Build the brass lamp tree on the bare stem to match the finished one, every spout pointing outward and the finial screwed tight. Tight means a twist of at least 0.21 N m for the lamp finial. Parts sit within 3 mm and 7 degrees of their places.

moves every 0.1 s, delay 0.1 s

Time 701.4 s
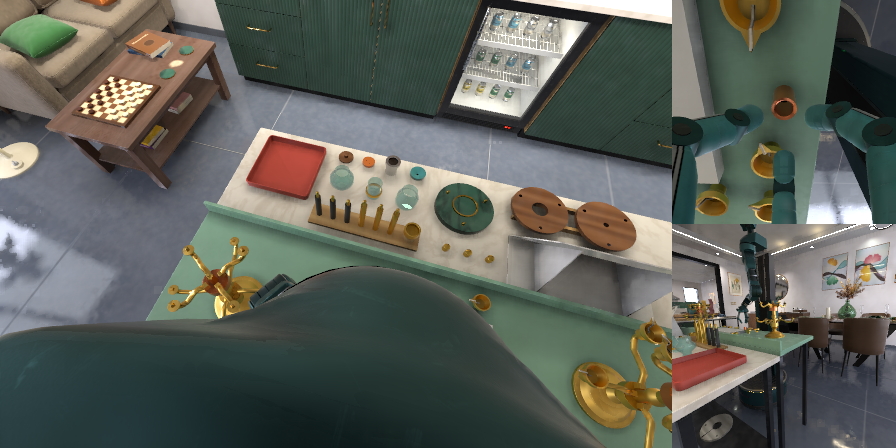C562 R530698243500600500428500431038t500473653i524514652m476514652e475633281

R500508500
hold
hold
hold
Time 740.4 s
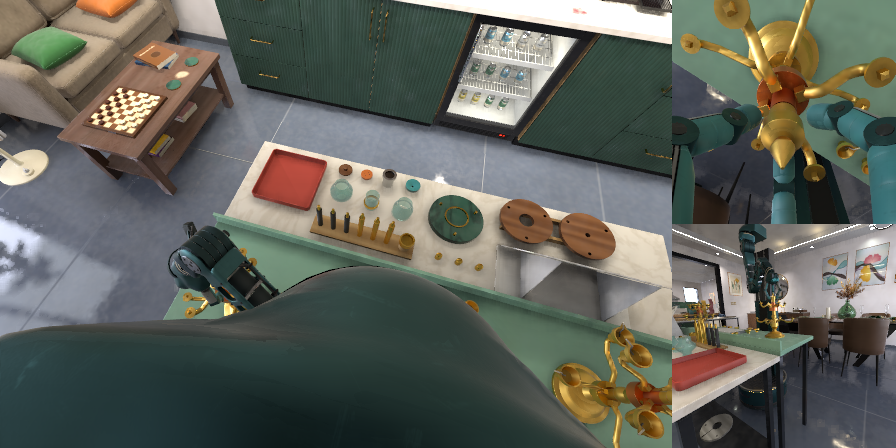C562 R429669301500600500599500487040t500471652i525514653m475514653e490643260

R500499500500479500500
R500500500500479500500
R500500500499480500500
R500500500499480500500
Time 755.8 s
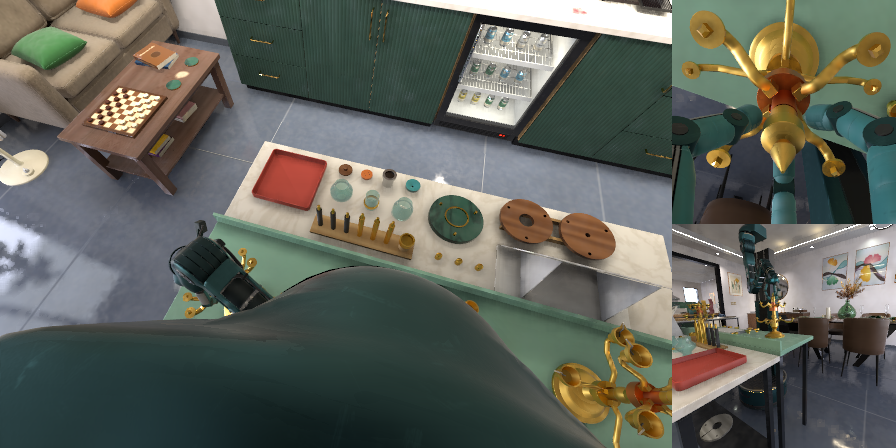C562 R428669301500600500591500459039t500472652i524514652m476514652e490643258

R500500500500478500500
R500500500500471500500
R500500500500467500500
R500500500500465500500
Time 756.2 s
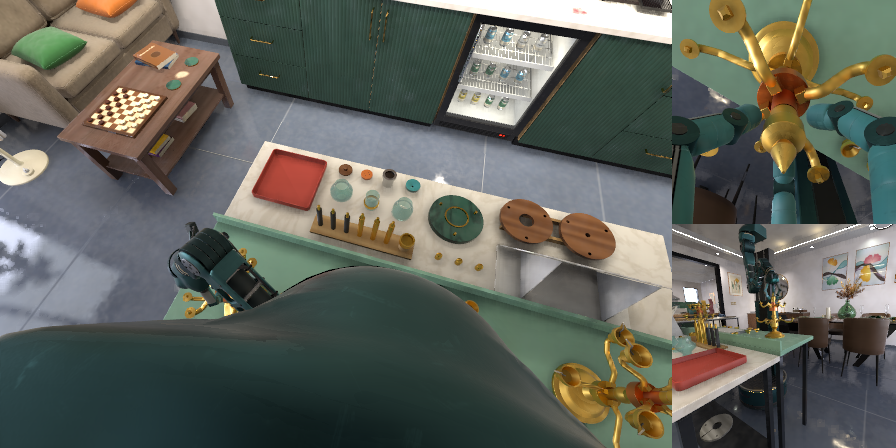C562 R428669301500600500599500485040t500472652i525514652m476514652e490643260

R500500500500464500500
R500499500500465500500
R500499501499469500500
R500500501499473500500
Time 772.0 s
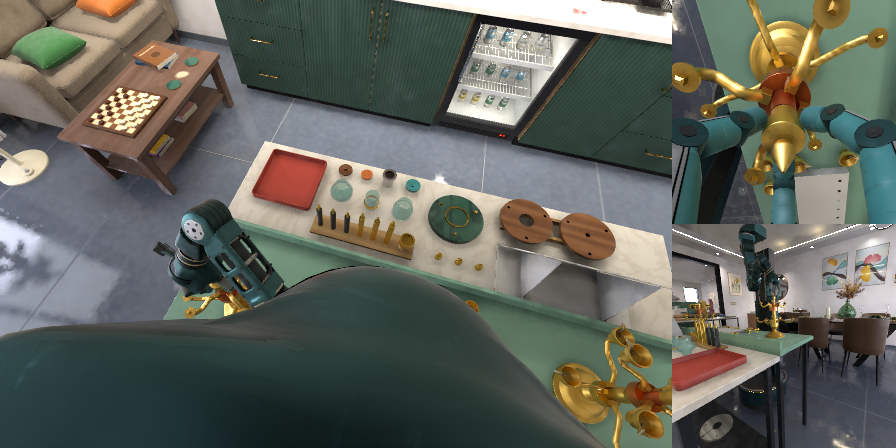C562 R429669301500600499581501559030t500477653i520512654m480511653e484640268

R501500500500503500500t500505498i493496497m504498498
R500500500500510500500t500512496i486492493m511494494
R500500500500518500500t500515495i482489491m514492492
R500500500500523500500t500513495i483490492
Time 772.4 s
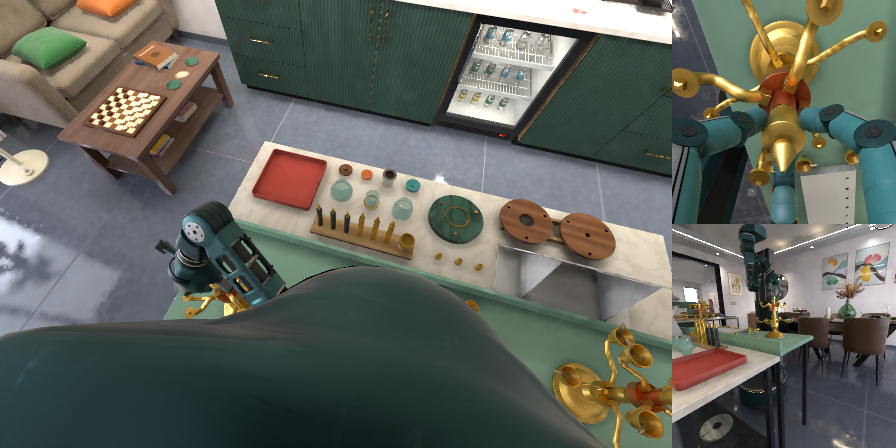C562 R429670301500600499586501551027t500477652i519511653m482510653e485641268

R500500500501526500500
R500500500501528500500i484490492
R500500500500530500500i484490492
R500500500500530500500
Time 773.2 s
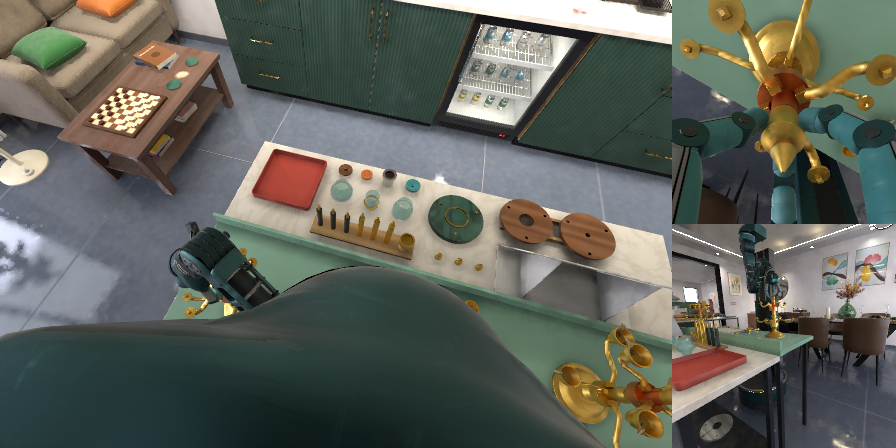C562 R429670301500600499597500475027t500478652i519511653m482510652e490643260

R500499500501515500500
hold
hold
hold
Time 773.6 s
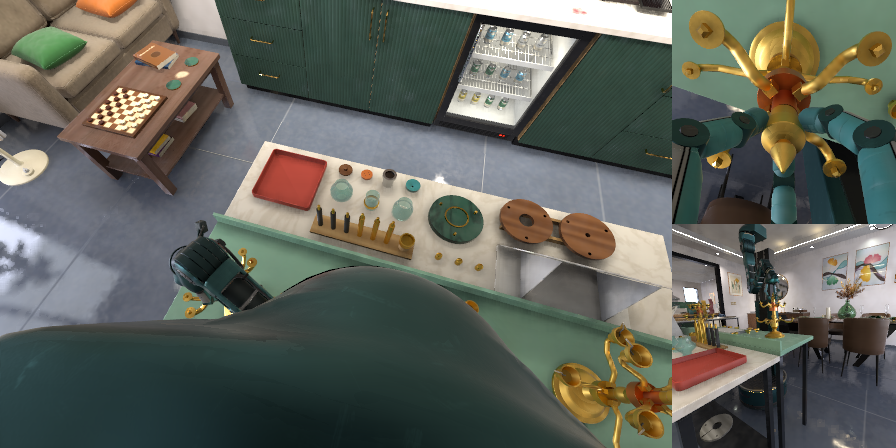C562 R429670301500600500591501458027t500478652i519511653m482510652e491643258

Rt500506498i492495497m507496497
Rt500499500i500500501m501500500
Ri501500500m499500500
Rt500499500i501501500m499501500
Rt500498499i501501499m499501499
Rt500497499i502501499m498501499
Rt500495499i505503499m495503499
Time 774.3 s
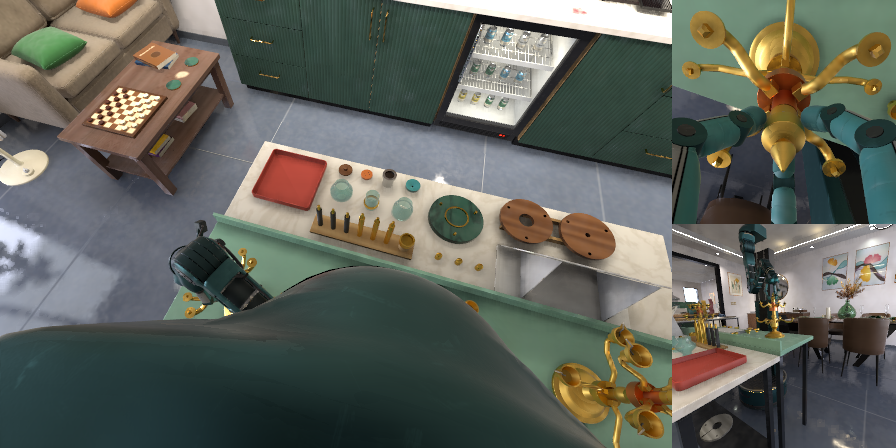C562 R428669301499600500591501459031t500475653i521512654m480512653e490643258

Rt500497500
Ri503501500
hold
R501500500500495500500m500500501
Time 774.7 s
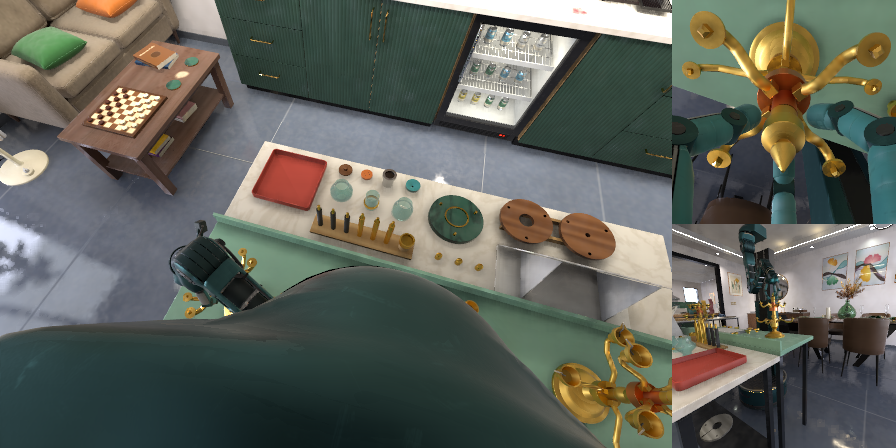C562 R428669301500600500591501459041t500471652i525515653m475514652e490643258

R501500500500487500500
R500500500500478500500
R500500500500471500500
R500500500500467500500
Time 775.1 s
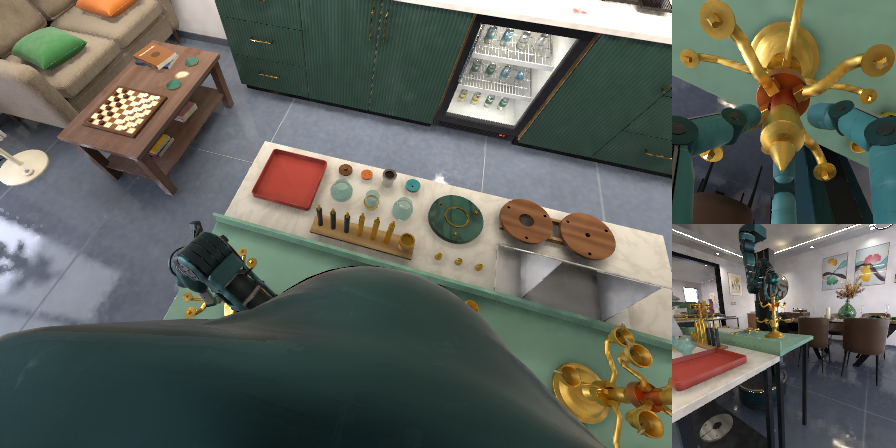C562 R429669301500600500597500475041t500471652i525515653m475514653e490643259

R500500500499465500500
R500500501499465500500
R500500501500465500500
R500500501500469500500
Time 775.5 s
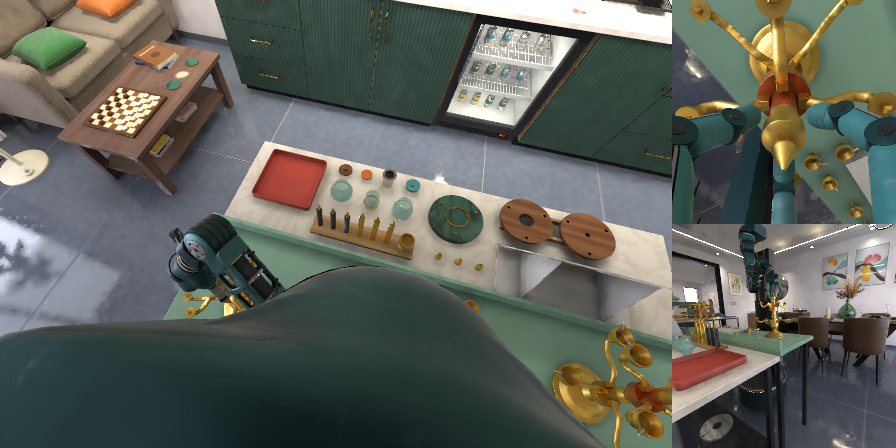C562 R429669301500600500597500523041t500471652i525515653m475514653e488642264

R500500500500473500500
R501500500500481500500
hold
R500500500499498499500
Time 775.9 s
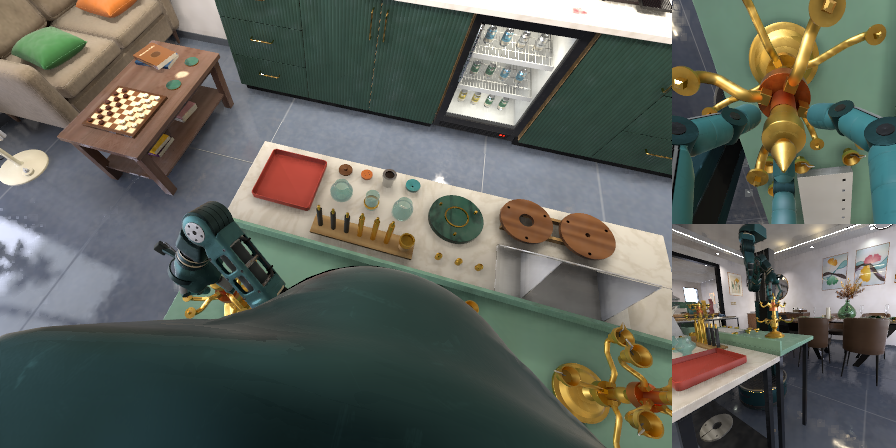C562 R429669301499600500582500558041t500471652i525515653m475514653e484641268

hold
hold
hold
Rt500504501i495497500m505497500
hold
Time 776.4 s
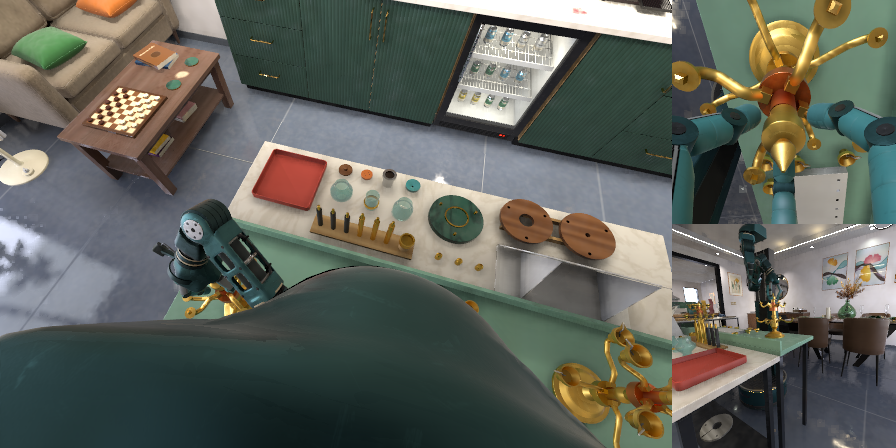C562 R429669301500600499580500559041t500471652i525515653m475514653e484640269

Rt500505500i495497500m505497500
Rt500506500i495497500m505497500
Rt500506500i495497500m505497500
Rt500502499i498499499m502499499
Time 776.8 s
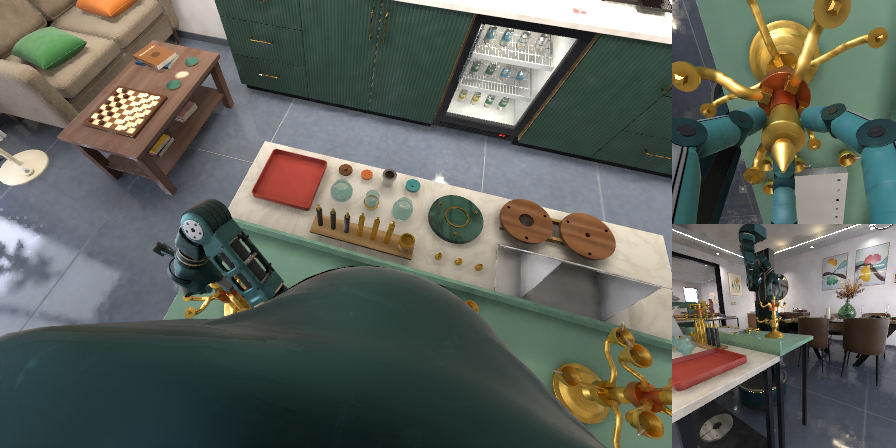C562 R429669301500600500580500559030t500476653i520512653m481511653e484640269

Rt500507496i490494495m509495495
Rt500513493i483490490m517490490
Rt500518491i478487487m521488487
Rt500517492i479488488m520488488
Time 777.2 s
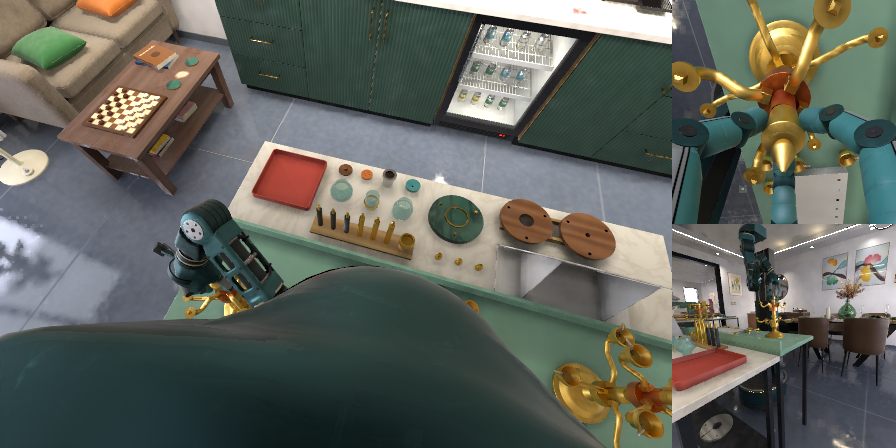C562 R429670301500600499580500559026t500478652i519511652m482510652e484640268

R500499500500504500500
R500499500500511500500t500516493
R500500500500518500500
R500499500501523500500
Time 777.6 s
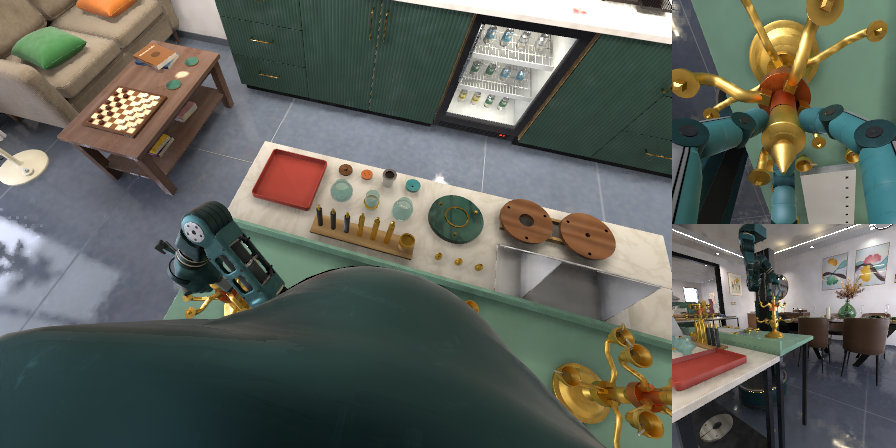C562 R429670301500600499586500551026t500478652i519511652m482510652e484641268

R500499500501526500500
R500499500500529500500
R501499500500530501500
R501500500501530501500
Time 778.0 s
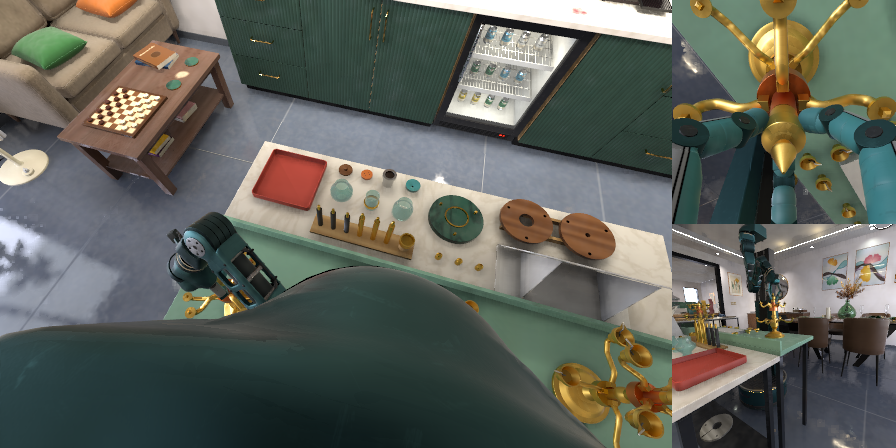C562 R429670301500600499599500515026t500478652i519511652m482510652e487642264

R500499500501529500500
R500499500500528500500
R500499500500525500500
R500499500500521500500
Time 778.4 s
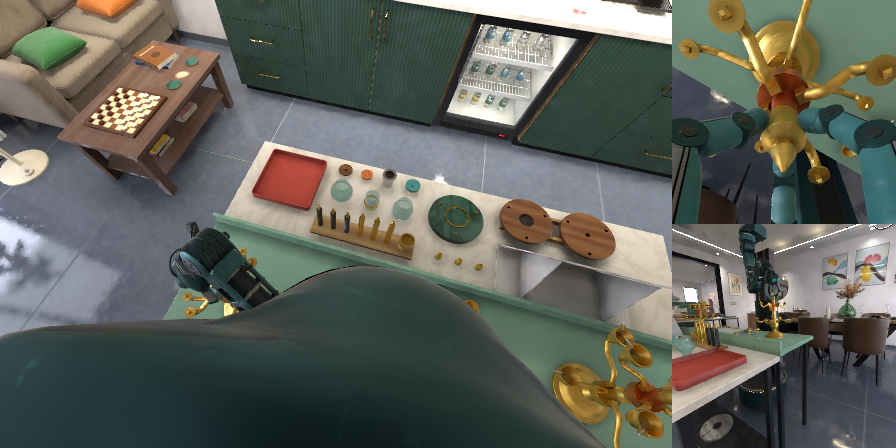C562 R429670301500600500597500475026t500478652i519511652m482510652e490643260

R500499500500515500500
hold
hold
hold
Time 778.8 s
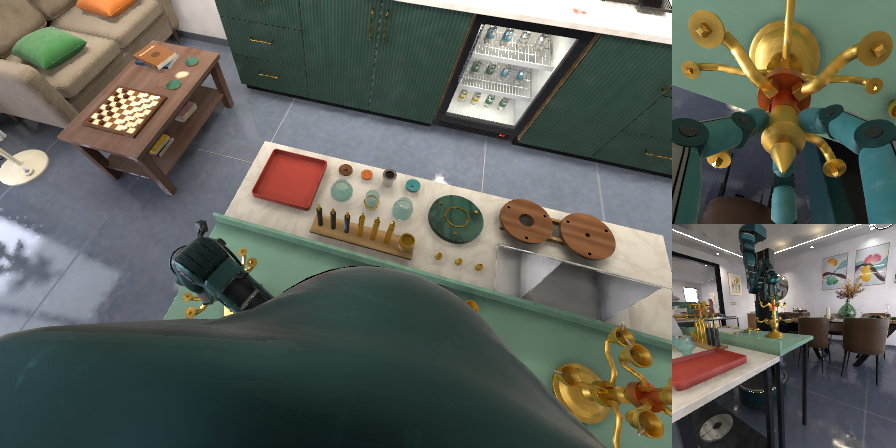C562 R429670301500600500591500458026t500478652i519511652m482510652e491643258

Rt500508497i489494495m511494495
Rt500501500i499500500m501500500
Rt500499500i501500500m499500500
Rt500499500i501501500m499501500
Rt500498499i501501499m499501499
Rt500498499i502501499m498501499
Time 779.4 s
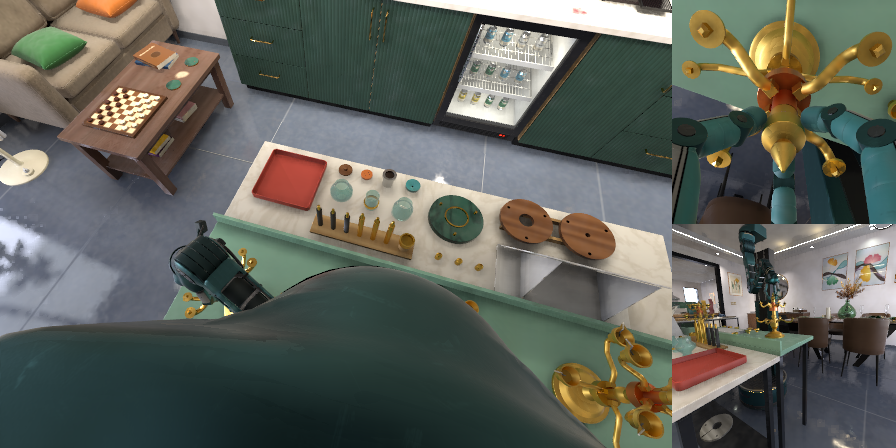C562 R428669301500600500591500459031t500476653i521512653m480511653e490643258

Rt500495500i504502500m495503500
Rt500497500
hold
hold
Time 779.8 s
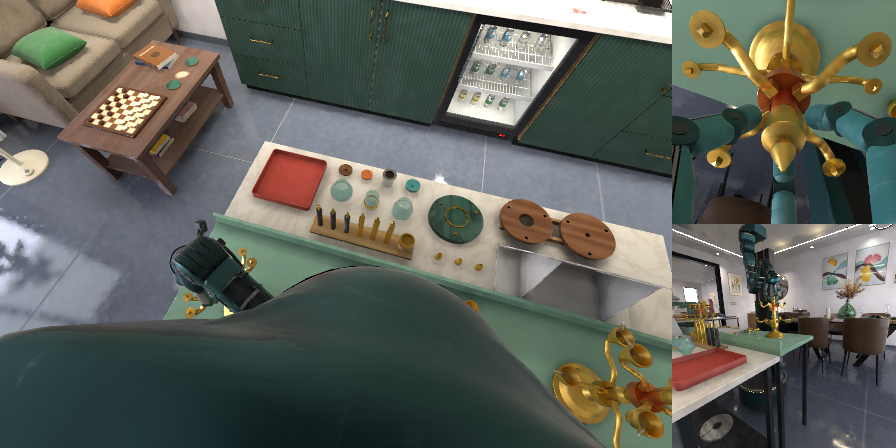C562 R428669301500600500591500459039t500472652i524514652m476514652e490643258

R500500500500496500500
R500500500500487500500
R501500500500478500500
R501500500500471500500
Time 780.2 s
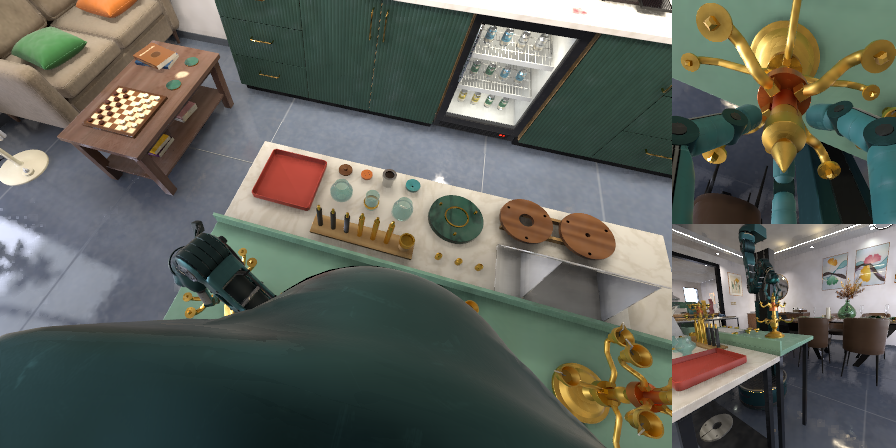C562 R428669301500600500595500470040t500472652i525514653m475514653e490643259

R500500500500467500500
R500500501500464500500
R500500501500464500500
R500500500500465500500
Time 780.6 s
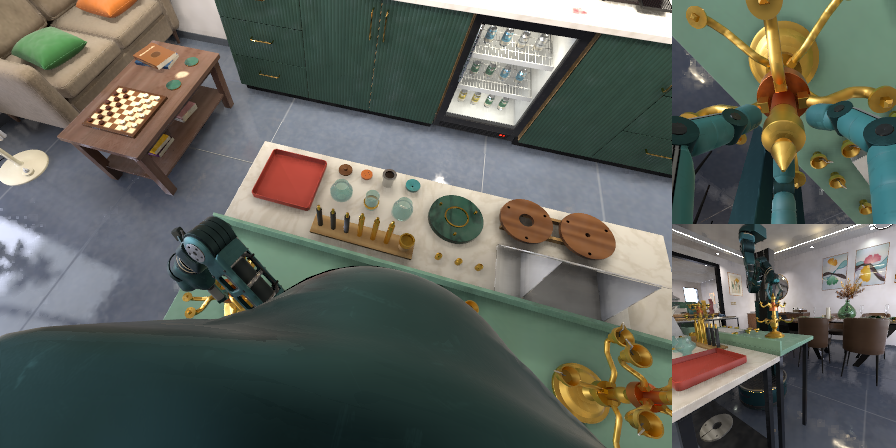C562 R429670301500600500599500517040t500472652i525514653m475514653e488643262

R500500500500469500500
R500500500499473500500
R500500500499482500500
R500500501500491500500
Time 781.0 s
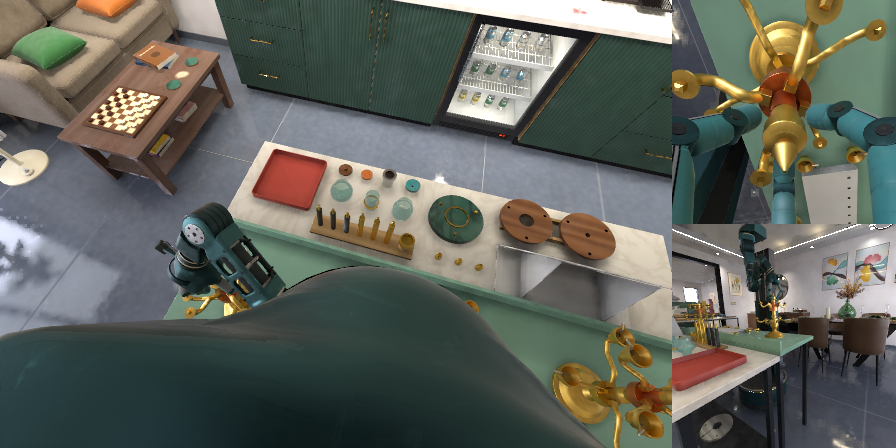C562 R429670301500600500583500556040t500472652i525514653m475514653e485641267

hold
hold
hold
Rt500504501i496497500m505497500
hold
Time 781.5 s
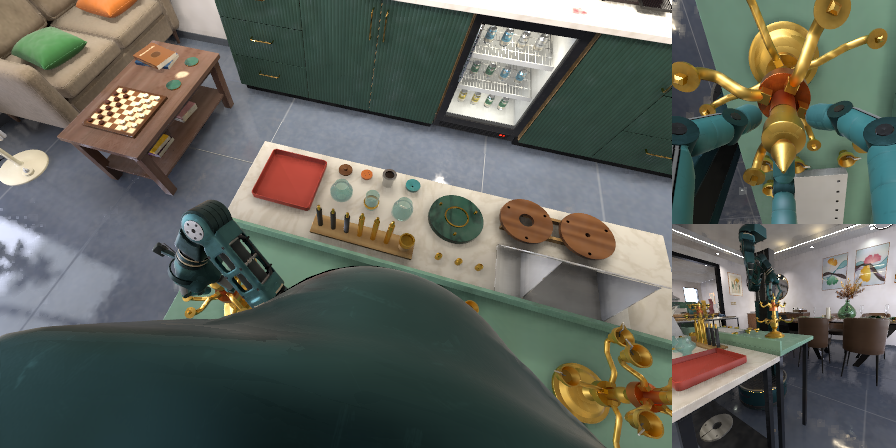C562 R429670301500600500580500559040t500472652i524514653m475514653e484640268

Rt500505500i495497500m505497500
Rt500506500i495497500m505497500
Rt500503500i495497500m505497500
Rt500503498i496498498m504498498
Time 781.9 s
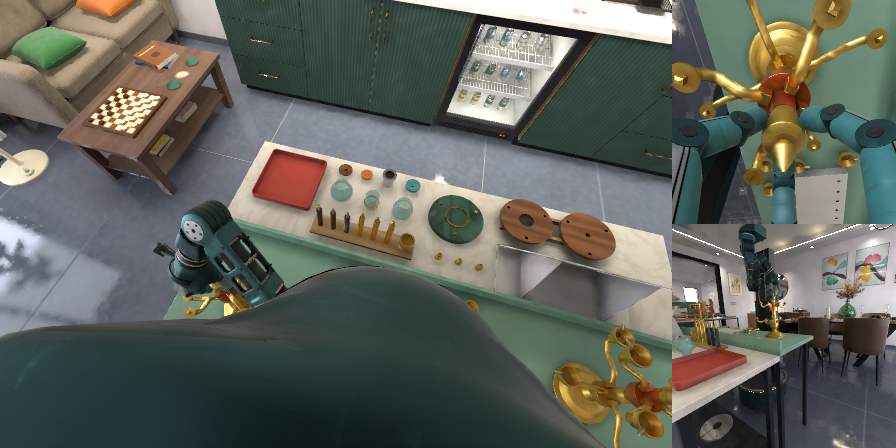C562 R429670301500600500580500559029t500477653i520512653m481511653e484640268

Rt500509496i488493494m511493494
Rt500516492i481489489m518490489
R500500499500504500500t500517492i479488488m520488488
R500499499500511500500
R500499499500518500500t500514494i483490491m516490491
